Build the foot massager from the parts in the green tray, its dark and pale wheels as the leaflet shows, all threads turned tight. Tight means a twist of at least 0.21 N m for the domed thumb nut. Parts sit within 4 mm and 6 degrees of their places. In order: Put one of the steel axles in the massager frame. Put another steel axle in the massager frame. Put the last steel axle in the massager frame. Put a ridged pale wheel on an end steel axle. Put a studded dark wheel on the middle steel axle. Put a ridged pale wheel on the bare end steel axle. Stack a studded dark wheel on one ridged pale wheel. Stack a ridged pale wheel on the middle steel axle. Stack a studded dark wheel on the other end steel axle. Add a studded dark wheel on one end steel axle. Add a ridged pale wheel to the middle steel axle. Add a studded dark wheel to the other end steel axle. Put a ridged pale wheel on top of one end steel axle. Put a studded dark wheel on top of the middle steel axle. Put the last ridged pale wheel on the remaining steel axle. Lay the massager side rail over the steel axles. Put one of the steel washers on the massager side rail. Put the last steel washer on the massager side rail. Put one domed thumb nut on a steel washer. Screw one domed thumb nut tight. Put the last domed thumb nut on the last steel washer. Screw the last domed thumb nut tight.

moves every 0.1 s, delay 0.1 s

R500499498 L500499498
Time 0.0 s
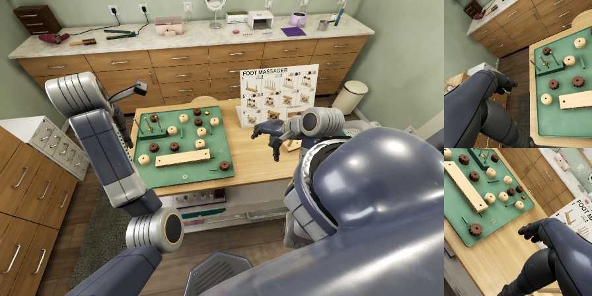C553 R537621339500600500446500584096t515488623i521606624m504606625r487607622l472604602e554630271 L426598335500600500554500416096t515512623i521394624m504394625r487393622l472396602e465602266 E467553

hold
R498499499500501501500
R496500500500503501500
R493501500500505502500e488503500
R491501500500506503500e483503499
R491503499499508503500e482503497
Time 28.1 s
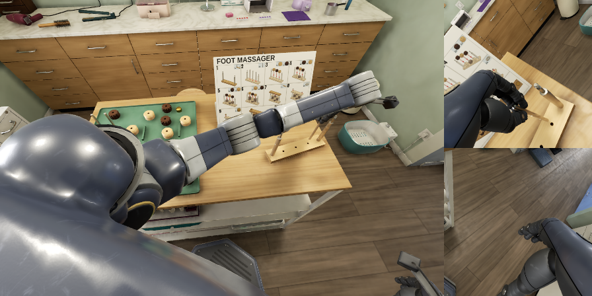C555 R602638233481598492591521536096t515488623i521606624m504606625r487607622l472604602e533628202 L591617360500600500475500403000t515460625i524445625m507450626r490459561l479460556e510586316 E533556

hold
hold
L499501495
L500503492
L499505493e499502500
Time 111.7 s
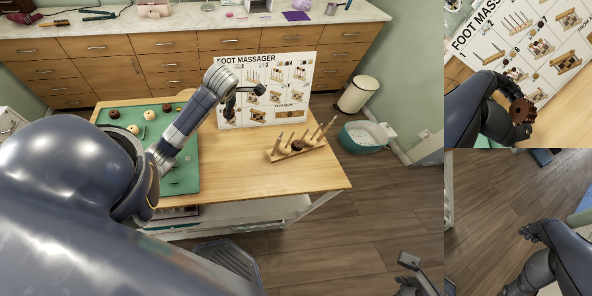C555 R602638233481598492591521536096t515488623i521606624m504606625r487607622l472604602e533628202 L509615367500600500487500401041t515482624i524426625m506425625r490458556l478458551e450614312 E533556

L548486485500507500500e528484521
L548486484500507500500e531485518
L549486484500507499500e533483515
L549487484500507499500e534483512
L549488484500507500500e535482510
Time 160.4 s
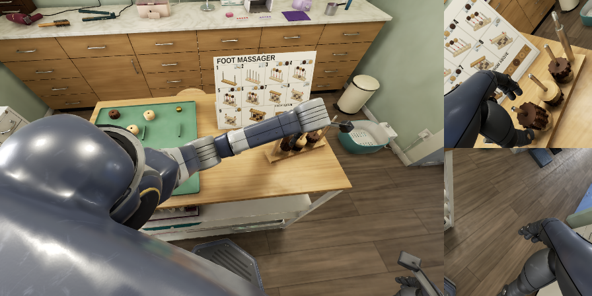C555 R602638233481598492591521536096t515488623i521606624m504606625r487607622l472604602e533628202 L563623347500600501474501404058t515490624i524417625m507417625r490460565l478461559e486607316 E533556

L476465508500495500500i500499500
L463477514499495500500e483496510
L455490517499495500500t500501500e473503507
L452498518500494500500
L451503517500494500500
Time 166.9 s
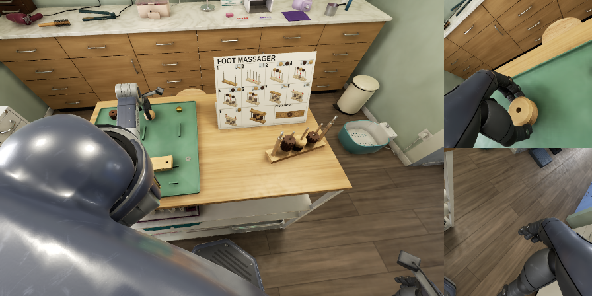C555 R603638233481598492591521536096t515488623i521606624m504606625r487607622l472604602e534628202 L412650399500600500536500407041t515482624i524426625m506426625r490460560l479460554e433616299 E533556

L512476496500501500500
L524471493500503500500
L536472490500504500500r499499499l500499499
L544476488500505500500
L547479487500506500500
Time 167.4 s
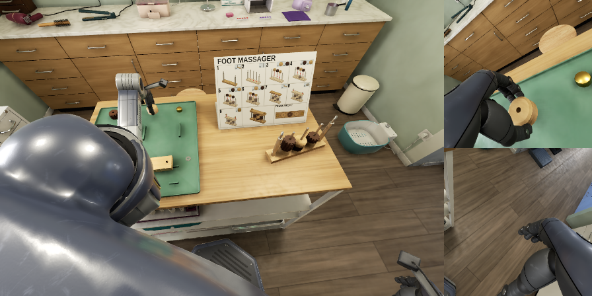C555 R603638233481598492591521536096t515488623i521606624m504606625r487607622l472604602e534628202 L419639397500600500533500406041t515482624i524426625m506426625r490459557l479459552e434617299 E533556

L549482486499506499500r500499499l500499499e507503501
L550484486499506499500e506502502
L549485486500505500500e508502503
L550486486500505500500
L550487486499506500500
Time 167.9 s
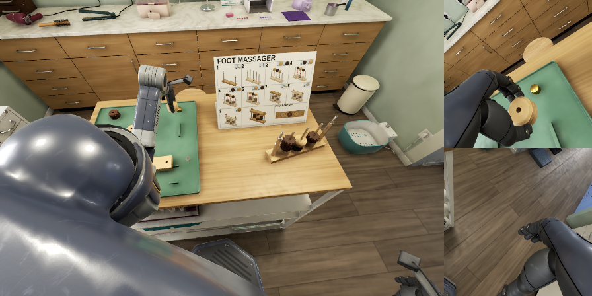C555 R603638233481598492591521536096t515488623i521606624m504606625r487607622l472604602e534629202 L446629390500600500523500403041t515482624i524426625m506426625r490458556l478458551e439619299 E533556

L550487486499506500500
L550487487500506500500
L549487487500506499500
L549487486500505499500e511493515
L550487486500505500500
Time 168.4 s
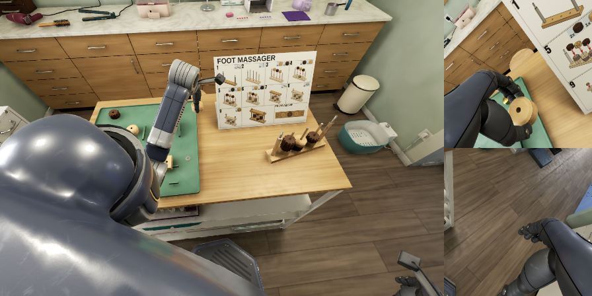C555 R603638233481598492591521536096t515488623i521606624m504606625r487607622l472604602e534628202 L477621382500600500511500401041t515482624i524426625m506426625r490458556l478458551e446618305 E533556

L549488486500506500500
L549488486500506500500
L550487486500505500500
L550487486500505499500e522487519
L549488486500506499500e523486518
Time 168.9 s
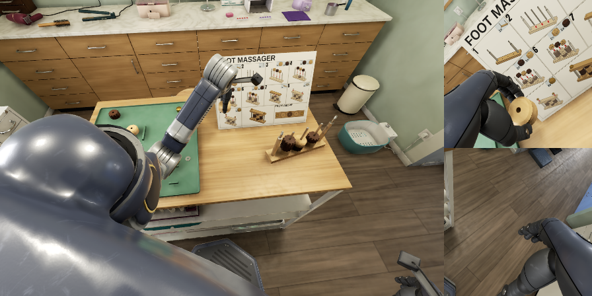C555 R602638233481598492591521536096t515488623i521606624m504606625r487607622l472604602e533628202 L505614375500600500501500400041t515482624i524426625m506426625r490458556l478458551e456613314 E533556

L549488486500506500500e527485516
L550488486500506500500e530484514
L550489485500506499500e531484512
L549489485500505499500
L549489486500505500500
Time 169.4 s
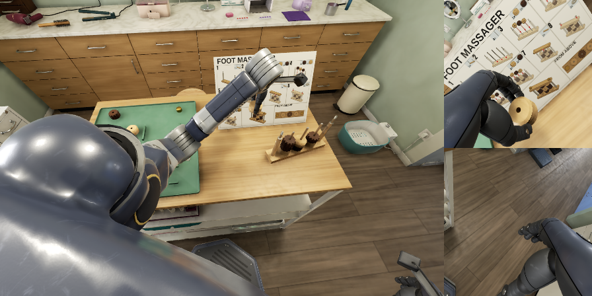C555 R602638233481598492591521536096t515488623i521606624m504606625r487607622l472604602e533628202 L533608368500600500489500401041t515482624i524426625m506426625r490458556l478458551e471605323 E533556

L549490486500506500500
L550492486500506499500
L549494486500505499500
L546498486500505499500
L541501488501505499500e525485496
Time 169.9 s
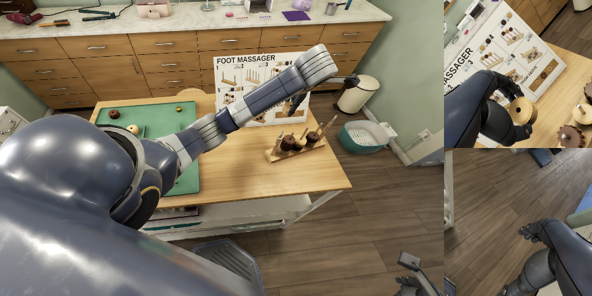C555 R602638233481598492591521536096t515488623i521606624m504606625r487607622l472604602e533628202 L561604360500600499480499402041t515482624i524426625m506426625r490458556l478458551e490595324 E533556

L529502491501504499500
L516503495
L507502498
L501500499500500500500
hold
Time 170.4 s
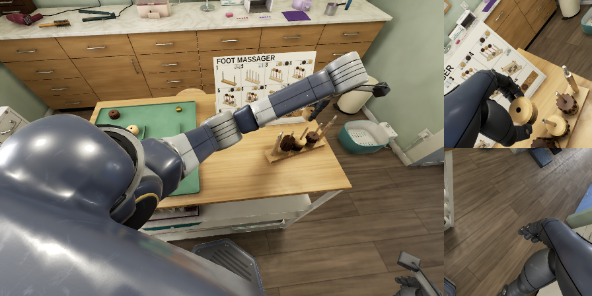C555 R602638233481598492591521536096t515488623i521606624m504606625r487607622l472604602e533628202 L576605357500600500474500403041t515482624i524426625m506426625r490458556l478458551e499590322 E533556

hold
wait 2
L497499500
hold
L497500500
hold
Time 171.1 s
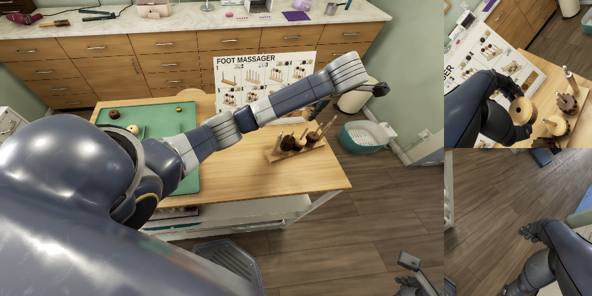C555 R602638233481598492591521536096t515488623i521606624m504606625r487607622l472604602e533628202 L575605357500600500474500403041t515482624i524426625m506426625r490458556l478458551e499590322 E533556

hold
hold
L501504496
L503509492
L504513490
L505515489
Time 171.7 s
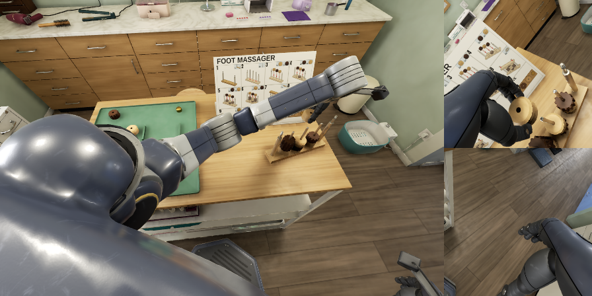C555 R602638233481598492591521536096t515488623i521606624m504606625r487607622l472604602e533628202 L576608355500600500474500403041t515482624i524426625m506426625r490458556l478458551e499592321 E533556

L503513492
L500510497
L499509499
L499511499
L499515499
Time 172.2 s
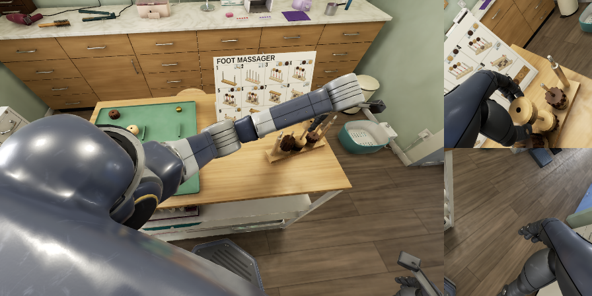C555 R602638233481598492591521536096t515488623i521606624m504606625r487607622l472604602e533628202 L577615352500600500474500403041t515482624i524426625m506426625r490458556l478458551e498595319 E533556

L499521500
L499526500m500504500r500499500
L499527499
L499523499
L499515499
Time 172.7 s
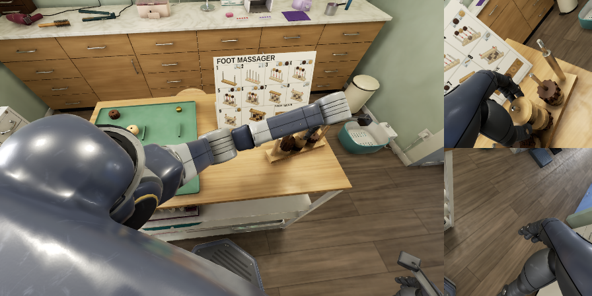C555 R602638233481598492591521536096t515488623i521606624m504606625r487607622l472604602e533628202 L578626352500600500474500403041t515482624i524425625m506425625r490457556l478458551e496601316 E533556

L499507499e497501501
hold
L499499500
hold
Lt501492499i499505499m500504499
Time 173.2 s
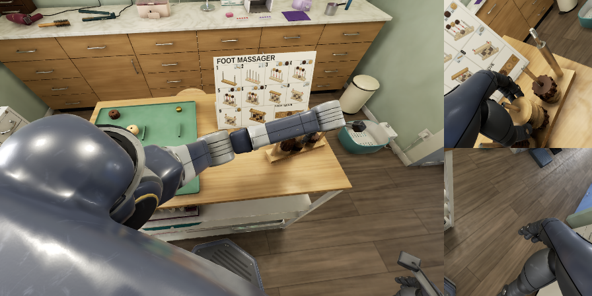C555 R602638233481598492591521536096t515488623i521606624m504606625r487607622l472604602e533628202 L578632352500600500474500403041t515482624i524425625m506425626r490457556l478458551e495602316 E533556

Lt500497500i500502500m500501500
Lt500501500i500499500m500499500
Lt500502500i500498500m500498500
Lt500503500i500496500m500496500
Lt500504500i500496500m500495500
Lt500506500i500494500m500493500r500502503l501502503
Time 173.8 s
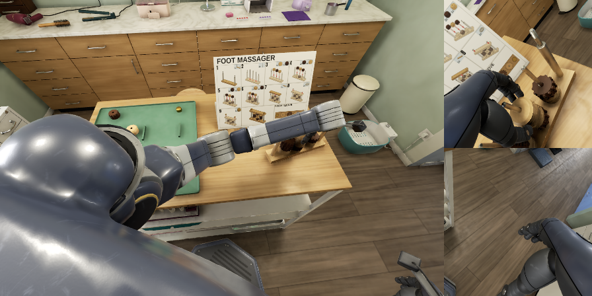C555 R602638233481598492591521536096t515488623i521606624m504606625r487607622l472604602e533628202 L578632352500600500474500403047t515485624i524422626m506422626r490457556l478458551e495602316 E533556

Lr500503504l501503504
Lr500502506l500501504
Ll500501502
L499498499m500500499r500500502l500500502
L499493499r500500502
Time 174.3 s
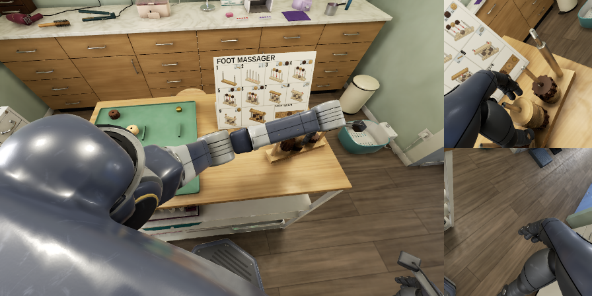C555 R602638233481598492591521536096t515488623i521606624m504606625r487607622l472604602e533628202 L578632352500600500474500403058t515490624i524417625m506416626r490460562l478460555e495602316 E533556

L499486500r500500502l500500502
L498476500r500500502
L495467501i500499500r500500502l500500502
L483467505500497500500r500500502
L469472510500494500500
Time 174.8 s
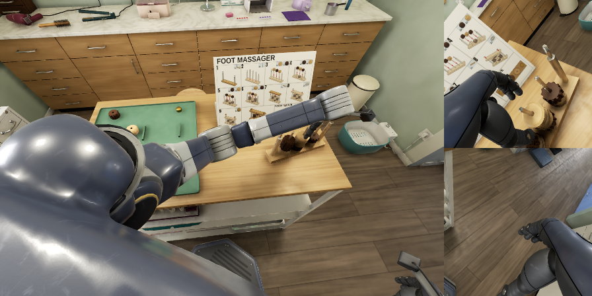C555 R602638233481598492591521536096t515488623i521606624m504606625r487607622l472604602e533628202 L576620353500600500474500403058t515490624i524417625m506416625r490460565l478460558e496599318 E533556

L458480513500493500500l501500501
L452487514500493500500m500499500e473507509
L450493512500492500500e470509506
L449497510500492500500l500501501
L449502508499493501500
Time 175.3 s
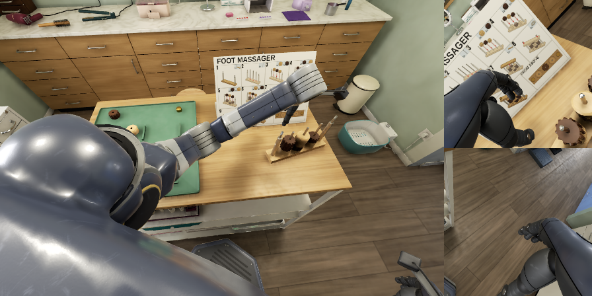C555 R602638233481598492591521536096t515488623i521606624m504606625r487607622l472604602e533628202 L555612359501600500487501401059t515490624i524416625m506416625r490460566l479460559e484601322 E533556

L449505507499492501500t500501500i500499500
L449506505500492501500
L449506503500492501500
L449506503500492500500e470515487
L449507502500493500500e470514485
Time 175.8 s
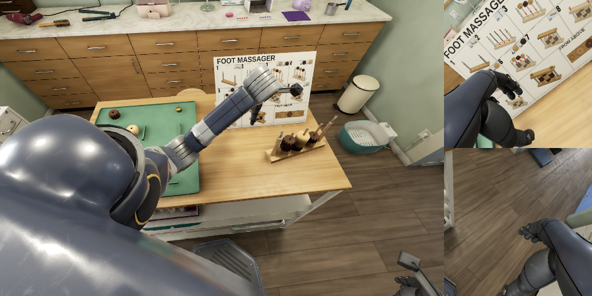C555 R602638233481598492591521536096t515488623i521606624m504606625r487607622l472604602e533628202 L523615363501600500504500400060t515491624i524416625m506416625r490460566l478461560e468611317 E533556

L449507500500493501500e473514481
L449507499500492501500e477514478
L449507499500492500500e479514476
L449507498500492500500t500501500i500499500m500499500e481513475
L449506497500492501500
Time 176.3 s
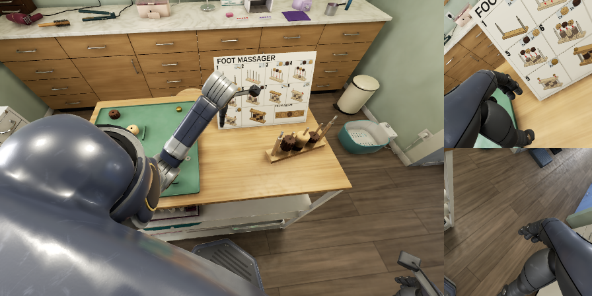C555 R602638233481598492591521536096t515488623i521606624m504606625r487607622l472604602e533628202 L495619363501600500518500402060t515491624i524416625m506416625r490460566l478461560e453619305 E533556

L449506497500492501500
L450506497500493501500
L450506496500493500500t500501500
L449505496500492500500
L449505495500492501500
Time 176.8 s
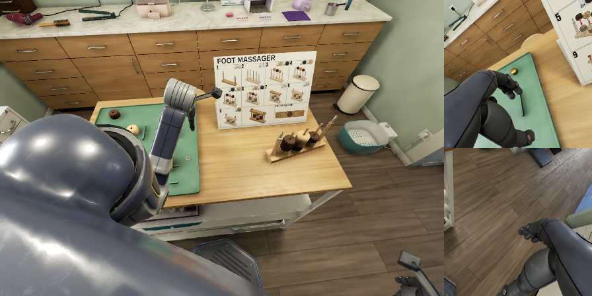C555 R603638233481598492591521536096t515488623i521606624m504606625r487607622l472604602e534629202 L467622362501600500532500405062t515492624i524415625m506415625r490460566l478461560e447625290 E533556

L449505494500492501500
L449505494500492500500i500499500m500499500e496502485
L450504494500492500500
L449504493500492501500
L449505492500493501500
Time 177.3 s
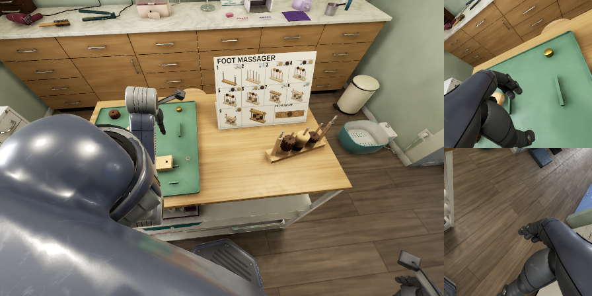C555 R603638234481598492591521536096t515488623i521606624m504606625r487607622l472604602e534629202 L438625359501600500546500411063t515492624i524414625m506414625r490460566l478461560e446628280 E533556

L450506492500493500500t500501500
L450506491500492500500
L450506490500492501500
L451508489500492501500
L451510489500492500500i500499500m500499501
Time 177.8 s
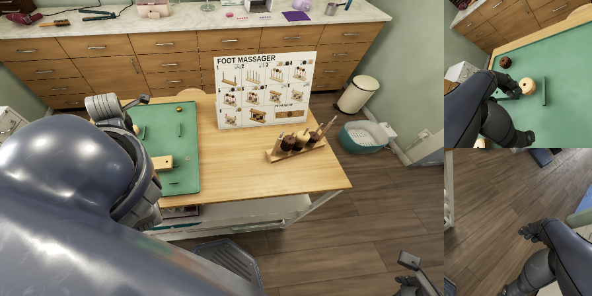C555 R603638234481598492591521536096t515488623i521606624m504606625r487607622l472604602e534629202 L410629355500600500559499419063t515493624i524414625m506414625r490460566l478461560e444628277 E533556

L452512488501492500500e498499500
L453514487501492501500m500499500e502500503
L459518488500493501500e502500503
L465518489500494501500t500501500
L475514492500495501500
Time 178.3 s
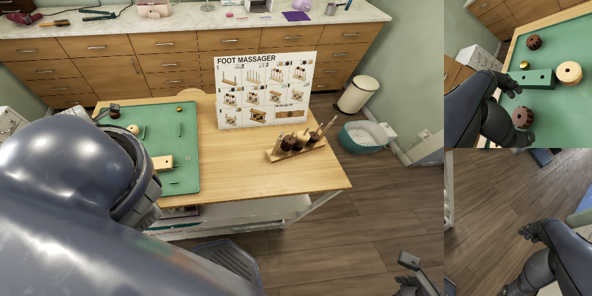C555 R603638234481598492591521536096t515488623i521606624m504606625r487607622l472604602e534629202 L385638348501600500570499428065t515493624i524413625m506413625r490460566l478461560e443627278 E533556

L485509495e503500503
L494503497e504500504
L500500498500499500500
hold
hold
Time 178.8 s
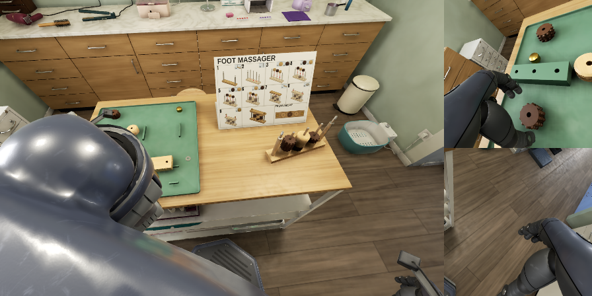C555 R603638234481598492591521536096t515488623i521606624m504606625r487607622l472604602e534628202 L379641347501600500573499431065t515494624i524413625m506413625r490460566l478461560e443627279 E533556

hold
hold
L501500499
L502500499
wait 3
L500502499t500499500m500501500
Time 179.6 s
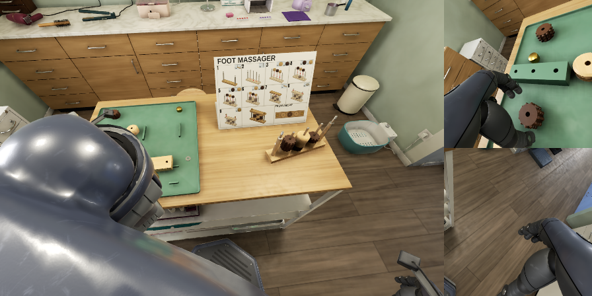C555 R603638234481598492591521536096t515488623i521606624m504606625r487607622l472604602e534628202 L379641347501600500573499431065t515494624i524413625m506413625r490460566l478461560e444627279 E533556

L500507499t501500500m500501500
L499513498t500495500i500502500m500502500r500500499l501500499
L499517498t500497500i500503500m500502500r500500501
L500515499t500496500i500502500m500502500r500500499
L501510499t500501500m500501500r500500501
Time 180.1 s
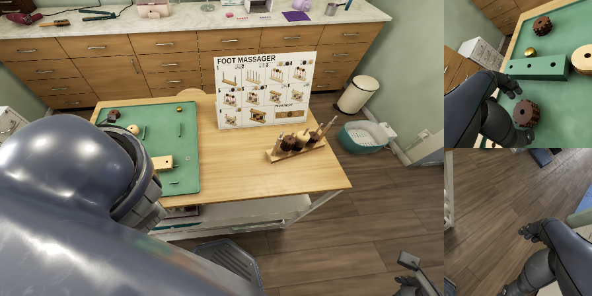C555 R603638234481598492591521536096t515488623i521606624m504606625r487607622l472604602e534628202 L379648346501600500573499431060t515490625i524415625m506415625r490460566l479461559e446628278 E533556

L500504499t500501500
Lt500501500l500500501
hold
Lt500496500i500504500m500504500
Lt500489500i500512500m500512500
Lt500488500i500512500m500512500
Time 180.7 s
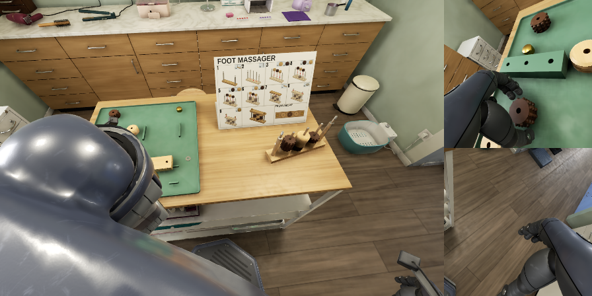C555 R603638234481598492591521536096t515488623i521606624m504606625r487607622l472604602e534628202 L379650346501600500573499431056t515489625i524418626m506417625r490460567l479461560e447628277 E533556

Lt500494500i500507500m500507500r500500499
Lt500497499i499500499m500501499l500500499
Lt501492498i499502499m500502498r500500497l500500498
Lt501489498i499503499m500503499r500500497l501500497
Li500504499m500504499r500500497
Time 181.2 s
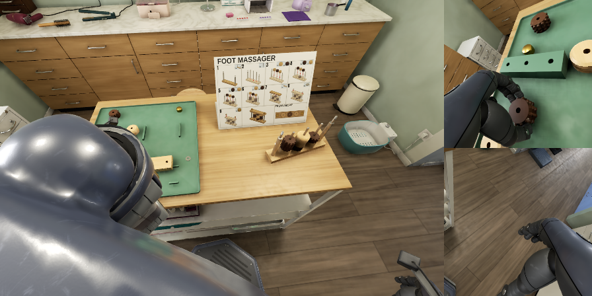C555 R603638234481598492591521536096t515488623i521606624m504606625r487607622l472604602e534628202 L379650346501600500573499431042t515482624i524425625m506424625r490460565l479461559e447628277 E533556

Lt500490498i500506499m500506499r500500497l501499497
Lt500490499r500500497
Lr500500497l500500498
L500498499r500500497l500500498
L500492499
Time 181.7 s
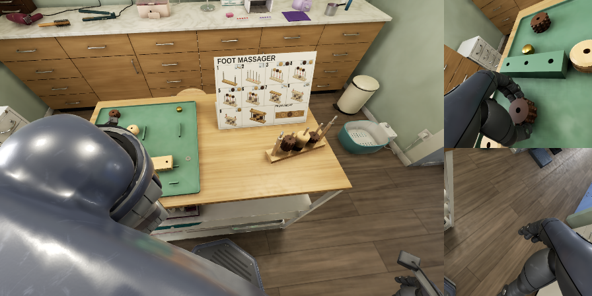C555 R603638234481598492591521536096t515488623i521606624m504606625r487607622l472604602e534628202 L379650346501600500573499431041t515482624i524425625m506425625r490460560l479461555e447628277 E533556

L502485499i499505500r500499497l500499498
L511478502500502500500
L522472506500504500500
L534472509500506500500r499499499l500499499
L543476510500507500500
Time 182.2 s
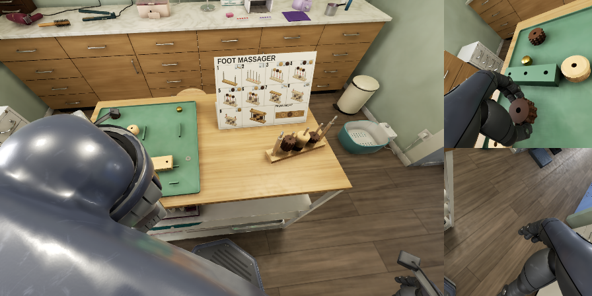C555 R603638234481598492591521536096t515488623i521606624m504606625r487607622l472604602e534629202 L384641348500600500571500429041t515482624i524425625m506425625r490459557l479460552e446628278 E533556

L547480511500508500500
L548484511500508500500r500499499l500499499
L549487510500507499500
L549489508500507499500
L550490507500508500500
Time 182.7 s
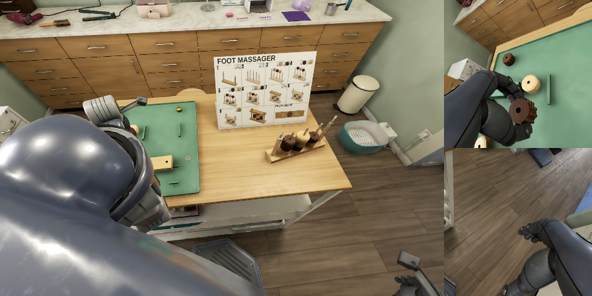C555 R603638234481598492591521536096t515488623i521606624m504606625r487607622l472604602e534628202 L412630355500600500559500419041t515482624i524425625m506425625r490458556l478458551e449628279 E533556

L550491507500508500500
L550493506500507499500e501500502
L551494505500507499500
L551494504500508500500
L551495504500508500500
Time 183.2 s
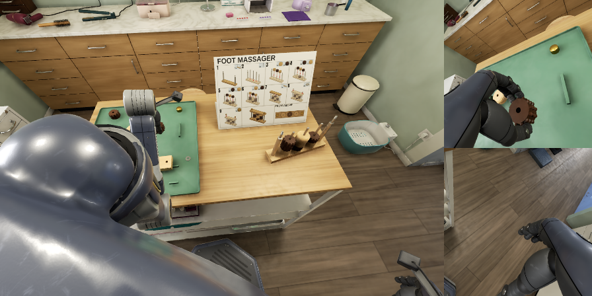C555 R603638234481598492591521536096t515488623i521606624m504606625r487607622l472604602e534629202 L441626359500600500546500411041t515482624i524425625m506425625r490458556l478458551e452629280 E533556

L551495503500507499500
L551495503500507499500
L550495503500508500500
L551495502500508500500
L551495501500507499500
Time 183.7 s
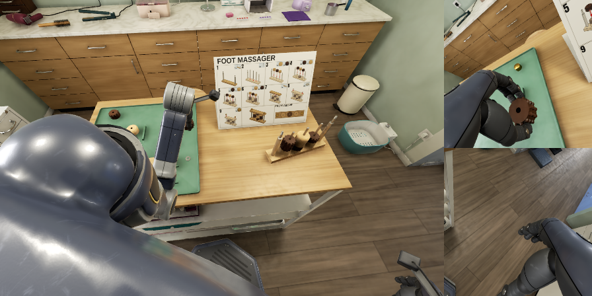C555 R603638233481598492591521536096t515488623i521606624m504606625r487607622l472604602e534628202 L469623361499600500533500406041t515482624i524425625m506425625r490458556l478458551e454628286 E533556

L551494501500507499500e504492523
L551494500500508499500e506491525
L551494500500508500500
L551493500500507500500
L551493500500507499500
